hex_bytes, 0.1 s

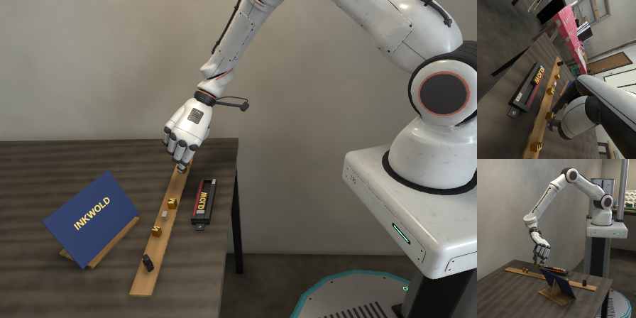R -197 581 844, -42 90 9, -24 -2 -97, 5, tips 21 46 177, 23 82 179, 9 62 92, -14 58 82, -31 58 74. Camera 663, -3 56 83, 100 5 0

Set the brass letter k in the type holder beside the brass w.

83B8347E374580C655FFF80080080080080080080180C7F4800800800800800800
